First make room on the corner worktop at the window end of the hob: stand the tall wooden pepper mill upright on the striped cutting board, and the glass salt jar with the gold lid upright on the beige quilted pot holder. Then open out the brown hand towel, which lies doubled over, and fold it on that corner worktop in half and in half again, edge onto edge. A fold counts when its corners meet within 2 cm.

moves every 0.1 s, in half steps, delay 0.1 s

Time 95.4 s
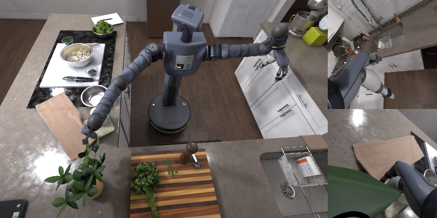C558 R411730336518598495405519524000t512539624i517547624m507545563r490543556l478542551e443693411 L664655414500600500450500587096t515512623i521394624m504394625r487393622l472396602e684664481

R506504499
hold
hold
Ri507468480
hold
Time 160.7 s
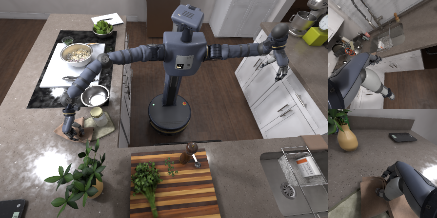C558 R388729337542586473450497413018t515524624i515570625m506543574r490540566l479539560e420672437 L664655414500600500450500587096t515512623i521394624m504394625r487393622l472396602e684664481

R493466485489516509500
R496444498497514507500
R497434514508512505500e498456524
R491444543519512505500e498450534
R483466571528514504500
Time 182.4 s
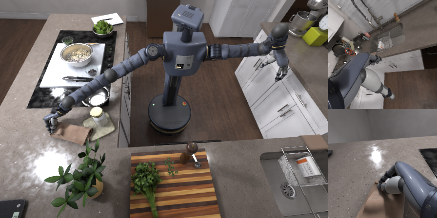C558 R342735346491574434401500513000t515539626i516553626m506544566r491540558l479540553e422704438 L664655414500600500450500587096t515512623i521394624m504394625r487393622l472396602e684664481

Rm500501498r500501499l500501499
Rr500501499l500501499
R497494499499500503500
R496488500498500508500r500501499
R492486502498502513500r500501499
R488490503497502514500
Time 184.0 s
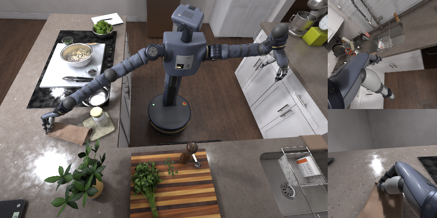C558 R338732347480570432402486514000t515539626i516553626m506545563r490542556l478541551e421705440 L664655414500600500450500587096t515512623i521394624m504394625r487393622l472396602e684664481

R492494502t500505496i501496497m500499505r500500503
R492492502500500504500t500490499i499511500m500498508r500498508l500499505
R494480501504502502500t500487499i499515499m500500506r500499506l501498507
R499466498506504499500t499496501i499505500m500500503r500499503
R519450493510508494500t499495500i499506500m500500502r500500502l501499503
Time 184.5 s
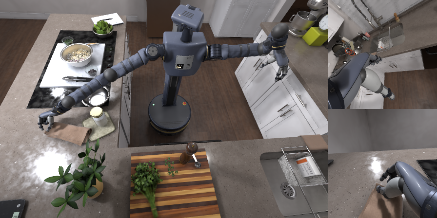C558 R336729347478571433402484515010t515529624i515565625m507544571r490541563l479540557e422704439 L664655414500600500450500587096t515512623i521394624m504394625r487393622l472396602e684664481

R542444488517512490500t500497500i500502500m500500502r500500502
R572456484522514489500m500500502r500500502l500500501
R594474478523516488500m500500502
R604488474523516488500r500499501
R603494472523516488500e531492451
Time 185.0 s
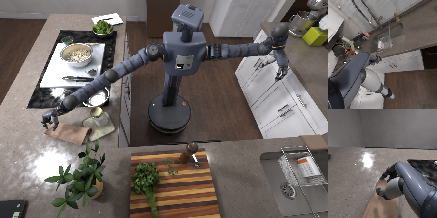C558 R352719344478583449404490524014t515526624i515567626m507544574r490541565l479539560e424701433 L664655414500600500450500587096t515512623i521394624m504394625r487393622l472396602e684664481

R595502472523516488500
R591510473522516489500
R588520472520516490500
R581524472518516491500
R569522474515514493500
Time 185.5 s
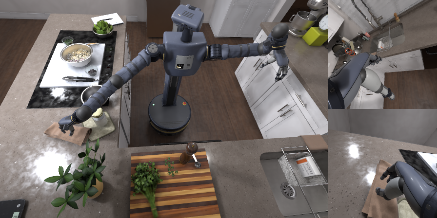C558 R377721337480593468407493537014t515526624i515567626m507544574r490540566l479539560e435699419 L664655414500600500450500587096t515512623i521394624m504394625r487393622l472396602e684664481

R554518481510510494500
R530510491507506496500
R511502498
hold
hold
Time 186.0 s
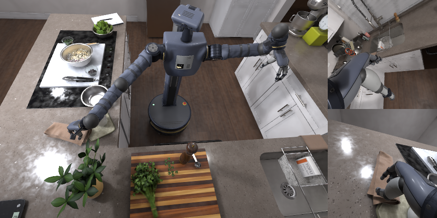C558 R387724334482595476410493542014t515526624i515567626m507544574r490540566l479539560e444696411 L664655414500600500450500587096t515512623i521394624m504394625r487393622l472396602e684664481

hold
hold
Re494496506
Re488488507
Re486484508
Re486482508
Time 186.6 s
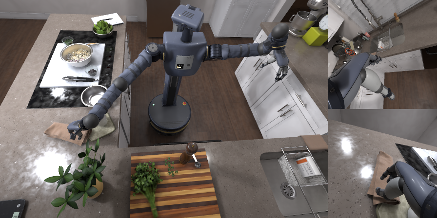C558 R387724334482595476410493542014t515526624i515567626m507544574r490540566l479539560e442695411 L664656414500600500450500587096t515512623i521394624m504394625r487393622l472396602e684664481

Re488482507
Re489478505
hold
Re491482505
Re490474506
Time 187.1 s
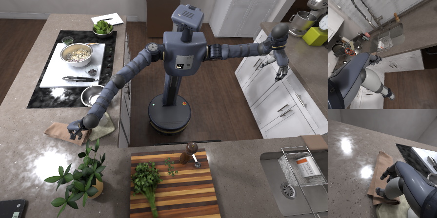C558 R387725334482595476410493542014t515526624i515567626m507544574r490540566l479539560e439689413 L664655414500600500450500587096t515512623i521394624m504394625r487393622l472396602e684664481

hold
Re495480503
Re496476500
Re496474500
Re497478502
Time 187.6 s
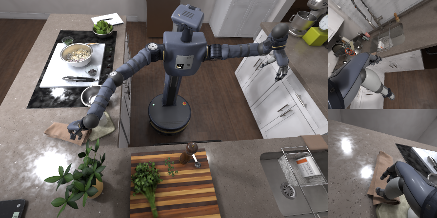C558 R387724334482595476410493542014t515526624i515567626m507544574r490540566l479539560e438685414 L664655414500600500450500587096t515512623i521394624m504394625r487393622l472396602e684664481

Re498478501 Le499498503
hold
hold
R500500500
hold
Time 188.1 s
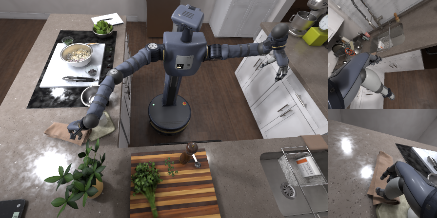C558 R386724334482595476410493542014t515526624i515567626m507544574r490540566l479539560e438681414 L664655414500600500450500587096t515512623i521394624m504394625r487393622l472396602e684664482

hold
hold
R502506499490504506500t500497500i500503500e486498516
R505512497476506515500
R507520496464510522500
R507528496461512528500
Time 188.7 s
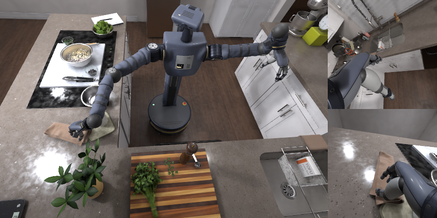C558 R387726334474590466412492546018t515524624i515570626m507544574r490540566l479539560e434681417 L664656414500600500450500587096t515512623i521394624m504394625r487393622l472396602e684664482

R511532491466508537500
R512536485478504544500
R512532485488500542500
R508524490496500533500
R504512495500500519500
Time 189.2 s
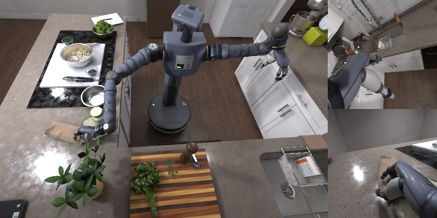C558 R388734330445567450420473553018t515523624i515570626m507544574r490540566l479539560e433688419 L664656414500600500450500587096t515512623i521394624m504394625r487393622l472396602e684664482

hold
hold
hold
R499510498
R501518497t500505500i500495500
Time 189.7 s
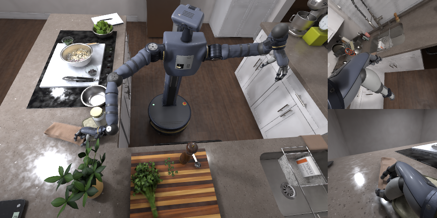C558 R388734330441564450421469553018t515523624i515570626m507544574r490540566l479539560e435690417 L664655414500600500450500587096t515512623i521394624m504394625r487393622l472396602e684664482

R501514497t500506500
Ri500494500
Rt500505500i500494500
Rt500504500i500494500
Rt500504500i501494500
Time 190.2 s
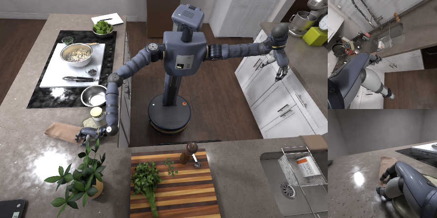C558 R389736330441564451421469553006t515531624i516561626m507544574r490540566l479539560e436691416 L664656414500600500450500587096t515512623i521394624m504394625r487393622l472396602e684664482

Rt500504500i501494500
Rt500505500i501494500
Rt500505500i501494500
Rt500505500i501494499
Rt500505500i501494498
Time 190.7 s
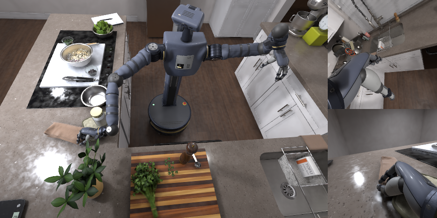C558 R389736330441564451421469553000t515538625i517552626m507544574r490540566l479539560e436691416 L664656414500600500450500587096t515512623i521394624m504394625r487393622l472396602e684664482

Rt499505500i500495499
Rt500507500
Rt500507499
Rt500507499i500497499
Rt501511496i502491497m500500499r500501499l500500499
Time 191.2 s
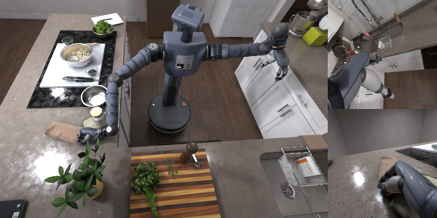C558 R389736330441564451421469553000t515541626i516552626m507544574r490540566l479539560e436691416 L664656414500600500450500587096t515512623i521394624m504394625r487393622l472396602e684664482

Rt502518492i503483493m500500497r500500497l500500497
Rt503526490i505475489
Rm500500497r500500497
Rm500500497r500500497l500500498
Rt505526490i505476489m500500497l500500498
Rt505527489m500500497r500500497l500500498
R501508497i505476488m500500497l500500498
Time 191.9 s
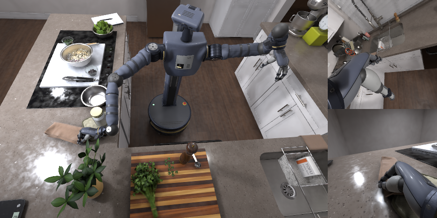C558 R388736330441564451421469553000t512542625i517550625m507544568r491540561l479540555e436691416 L664655414500600500450500587096t515512623i521394624m504394625r487393622l472396602e684664482

Rm500500497r499500497l500500498
Rm500500497r499501497l500500498
Rm500500497l500501498
Rm500501498l500501498
Rr500501499
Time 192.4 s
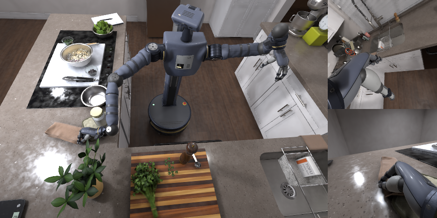C558 R388736330442564450421469553000t512543625i517550625m507544564r490541557l479541552e436691416 L664655414500600500450500587096t515512623i521394624m504394625r487393622l472396602e684664482

R501506497503500498500t505520493i503482492m500500501r500501501l500499500
R500502496510500494500t504502498i500500499m500500502r500499502l500500503
R501498495514500492500t504489499i498518501m500500506r500499505l500499504
R501494495514500492500t503484500i498519500m500498508e510488489
R499492498510500494500t501481500m500499508l500499503
Rm500499504r500500502l500499503
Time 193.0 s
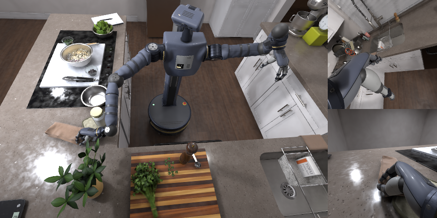C558 R389735329446572457419468549009t516531625i516567626m507543571r490540562l479540556e438689414 L664655414500600500450500587096t515512623i521394624m504394625r487393622l472396602e684664482

Rm500500502r500500502
R500500500r500500502l500500502
Rr500500502
Rr500500502l500500501
hold
hold
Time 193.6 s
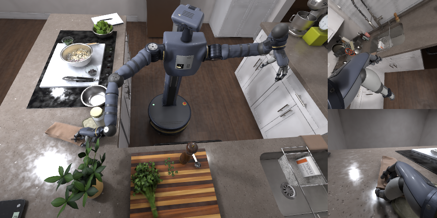C558 R389735329446573458419468549020t515522624i516571626m507543574r490540566l479539559e438689414 L664655414500600500450500587096t515512623i521394624m504394625r487393622l472396602e684664482

R498500501
hold
R498500501
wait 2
R501502497506502510500
R502504496513502520500
R502504496513500520500
R497504499509500515500
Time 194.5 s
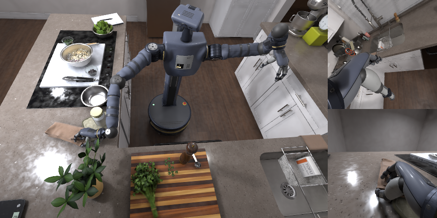C558 R388735329439570463422458547020t515522624i516571626m507543574r490540566l479539559e440691412 L664655414500600500450500587096t515512623i521394624m504394625r487393622l472396602e684664482

R493502504
R491502505
R491502505t499500500
hold
hold
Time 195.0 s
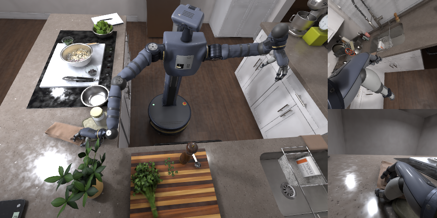C558 R387736330436568465425453546019t516522624i516571626m507543574r490540566l479539559e442692411 L664655414500600500450500587096t515512623i521394624m504394625r487393622l472396602e684664482

Rt498500500
Rt498501500
R496502500495500489500
R494502501489500478500t499503500i500497500
R494502501492498484500t500506499i500492498m500500499
R497502502t501512498i501487497m500500497r500500497l500500497
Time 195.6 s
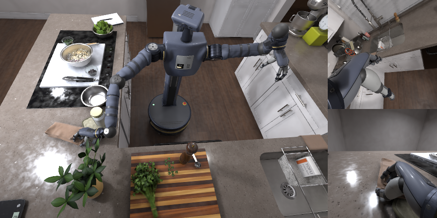C558 R387736330443572461421463548016t515525624i516569626m507543574r490540566l479539559e440691413 L664656414500600500450500587096t515512623i521394624m504394625r487393622l472396602e684664482

R498504501499500498500t501509498l501500497
R498504501m500500497r500500497
Rt500503499i500497500m500500497r500500497l501501498
R500502500m500500497l500500498
R502504499t500505499i501496499m500500497r500500497l500500498
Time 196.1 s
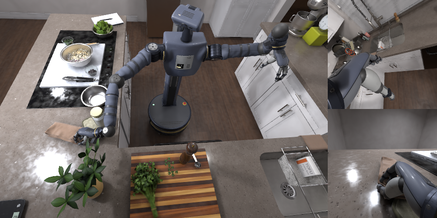C558 R386737330444573461420464548000t516536622i516557623m507543569r490540561l479540556e438691414 L664655414500600500450500587096t515512623i521394624m504394625r487393622l472396602e684664482

R503504498t500507498i501493498m500500497r500500497l500500498
R503504498t500509498i501492498m500500497l500501498
R503504498t500510497i501490497m500500497r500501498l500501498
Rt501513496i502488495m500501498l500501498
Rt501515495i502486494m500501498
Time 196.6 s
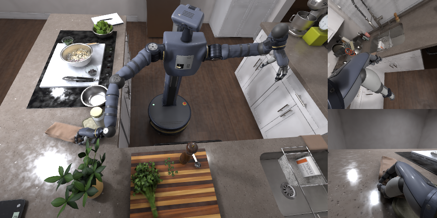C558 R386737330444573461420464548000t516539622i517554623m507543564r491540558l479541553e439691414 L664655414500600500450500587096t515512623i521394624m504394625r487393622l472396602e684664482

Rr499501499
Ri503486494m500501499
Rt501515494i503485494r499501499l500500499
Rr500501499
hold
Ri501485493r500502499
Rt503513495
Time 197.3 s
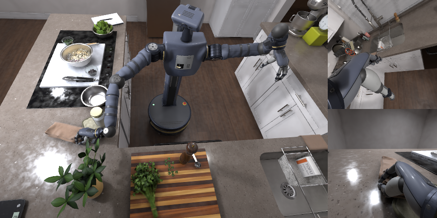C558 R387737330444573461420464548000t515543621i519550623m507545563r490542556l478542551e439691414 L664655414500600500450500587096t515512623i521394624m504394625r487393622l472396602e684664482

Rt503513495
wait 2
R500496500498504492500
R503488501493508481500
R504476502492512467500
R505468504491512459500t504513495i502488495
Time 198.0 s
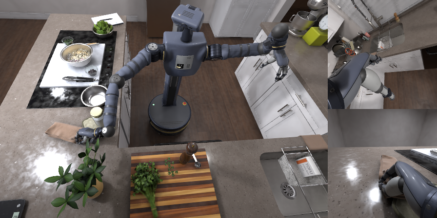C558 R387737330448576461419470550000t513542622i517550623m507545563r490543556l478542551e439690414 L664655414500600500450500587096t515512623i521394624m504394625r487393622l472396602e684664482

R505458509500502458500t504507498i501494498e482460516
R506452513509488462500t503503500i500498500
R504454514513480468500i500497499
R503462512513480476500t503506499i501494498
R504476507509486485500t502496502i499504502m499499503r500499502l500499502
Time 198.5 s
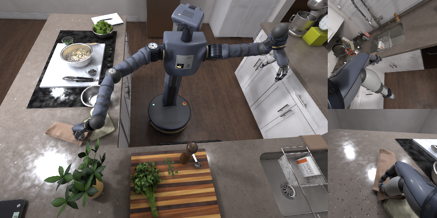C558 R390727332478590463412499548000t513541623i517552624m507545563r490543556l478542551e434681418 L664655414500600500450500587096t515512623i521394624m504394625r487393622l472396602e684664482

R504490502505494492500t502501502i500500502m499499512r500497511l501497509
Ri500499501r500497510
Rt501503499i501496499m500500507
Rt501512495i502487495m500500499r500500499l500501500
Rt501515494i502485494m500500497r500500497l501500497e501490502
